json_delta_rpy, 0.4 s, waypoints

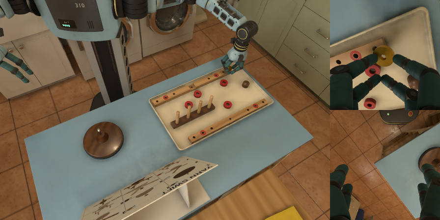R 411 -156 1106, 0 0 -100, 0 100 0, 112, tips 19 -66 131, 19 66 131, -19 66 131, -19 -66 131. L 102 679 863, 4 -6 -100, -18 98 -7, 22, tips 19 19 130, 19 -19 131, -19 -14 128, -19 1 127. Base. Camera 903 401 1689, -55 -3 -83, -6 100 1

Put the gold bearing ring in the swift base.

{"right": {"position": {"x": 0.0, "y": 0.0, "z": -0.1}, "rotation": {"roll": 0.1, "pitch": -0.1, "yaw": 0.0}}, "left": {"position": {"x": 92.8, "y": -132.6, "z": 10.6}, "rotation": {"roll": -4.8, "pitch": -3.2, "yaw": 3.7}, "grip": 0.07, "thumb": {"thumb_x": 0.0, "thumb_y": -5.0, "thumb_z": -1.3}, "index": {"index_x": 0.0, "index_y": 12.0, "index_z": -4.0}, "middle": {"middle_x": 0.0, "middle_y": 0.6, "middle_z": -0.2}, "ring": {"ring_x": 0.0, "ring_y": -0.8, "ring_z": -0.3}}, "base": {"forward": 0.0, "left": -0.2, "turn_left": 0.0}}
